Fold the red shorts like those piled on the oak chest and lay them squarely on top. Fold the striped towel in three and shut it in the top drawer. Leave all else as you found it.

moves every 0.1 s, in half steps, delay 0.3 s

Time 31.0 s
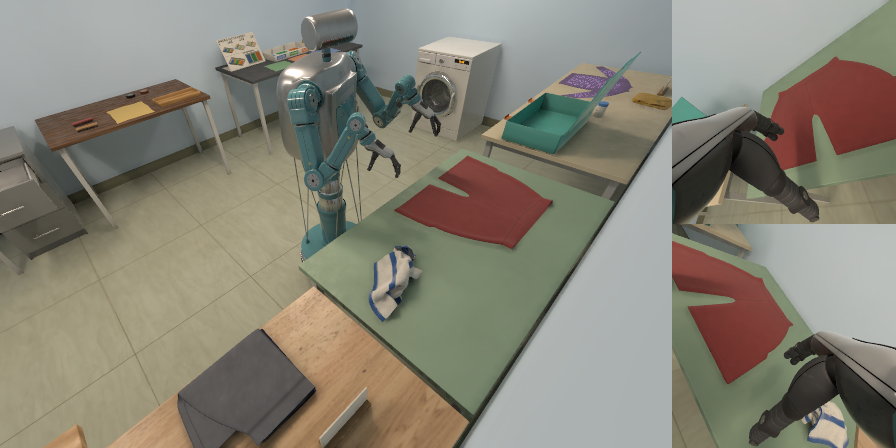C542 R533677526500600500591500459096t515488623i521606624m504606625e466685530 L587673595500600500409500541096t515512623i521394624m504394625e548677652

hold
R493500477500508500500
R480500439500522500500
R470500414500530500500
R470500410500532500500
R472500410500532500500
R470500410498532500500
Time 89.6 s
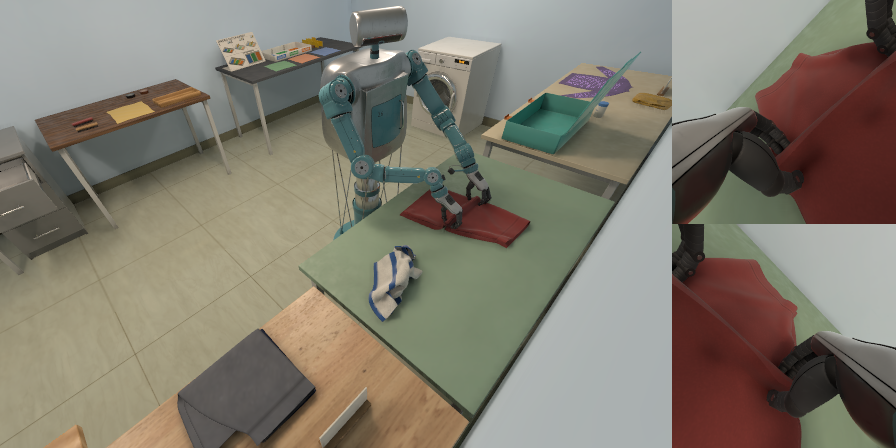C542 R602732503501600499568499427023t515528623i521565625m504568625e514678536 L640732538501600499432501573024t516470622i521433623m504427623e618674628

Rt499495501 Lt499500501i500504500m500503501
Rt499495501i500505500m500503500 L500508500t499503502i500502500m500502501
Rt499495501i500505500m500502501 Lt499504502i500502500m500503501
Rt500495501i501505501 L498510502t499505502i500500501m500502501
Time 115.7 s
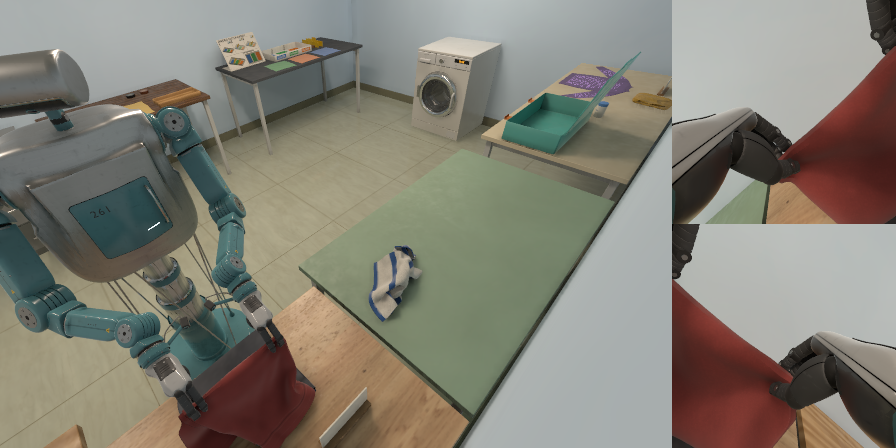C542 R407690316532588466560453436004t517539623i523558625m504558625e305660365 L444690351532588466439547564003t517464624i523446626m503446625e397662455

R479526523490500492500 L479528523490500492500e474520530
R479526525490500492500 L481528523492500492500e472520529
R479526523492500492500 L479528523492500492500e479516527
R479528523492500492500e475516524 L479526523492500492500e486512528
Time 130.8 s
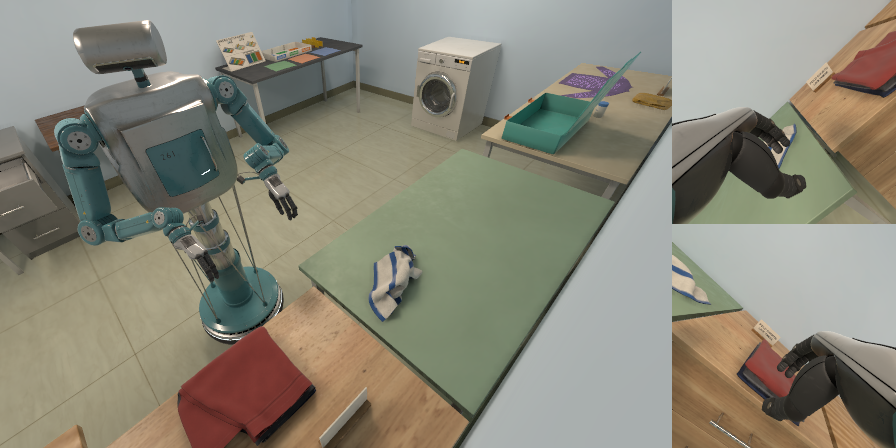C542 R385692410530589466560454434044t515517624i521576626m504576625e283669451 L443676467516597483434524572046t515484624i521423625m504423625e422664560

R481534471477500479500e493508551 L514476515495500495500
R483532471477500479500e502508545 L513478513495502495500
R483534471477500481500e507506521 L511480514495500495500
R484538473480500482500 L512480516495500495500
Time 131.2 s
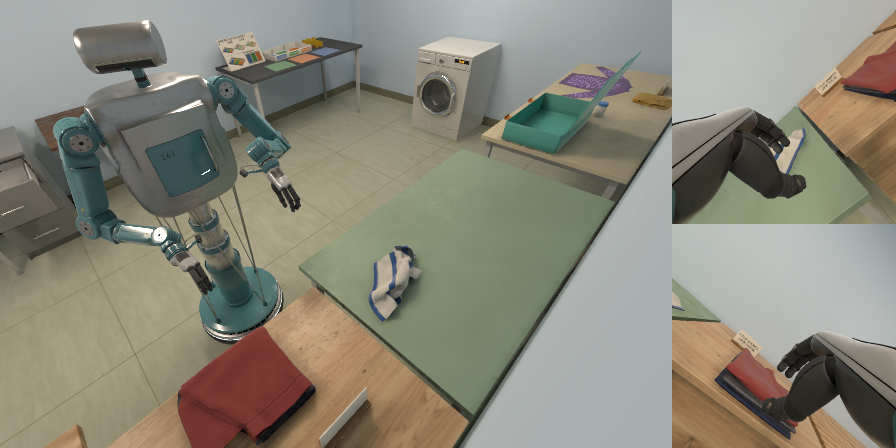C542 R381699402544575451550434444044t515517624i521576626m504576625e278671461 L446671470520595478436530570046t515484624i521423625m504423625e424662565

R485534471479500478500 L514478515495500495500
R484534467476500477500 L516476515495500495500
R485528471479498478500 L511480514495500497500
R493514485487498489500 L506488509
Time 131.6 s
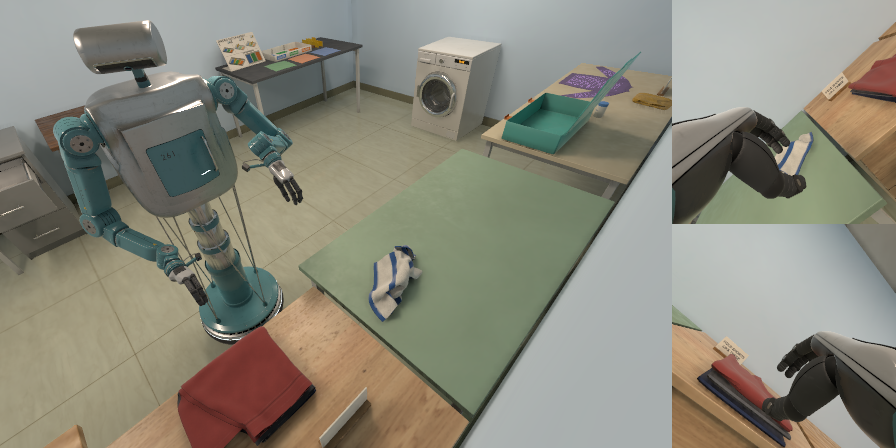C542 R378706396554559440540419456044t515517624i521576626m504576625e279671458 L449666473524594474437535569046t515484624i521423625m504423625e425660569

hold
hold
hold
R500502500 L500502498
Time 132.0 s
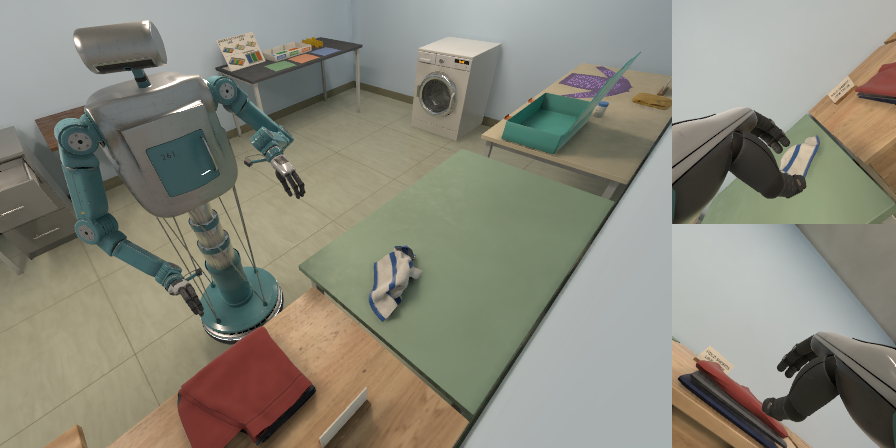C542 R376709392559547435532412466044t515517624i521576626m504576625e283670451 L450663475525593472438537569046t515484624i521423625m504423625e426659572

R500508500e501506496 L500508500e496510499
R500518500e499514488 L500520500e491526496
R500530500e498526484 L500530500e488540494
R502538498e500534484 L500538500e488550494
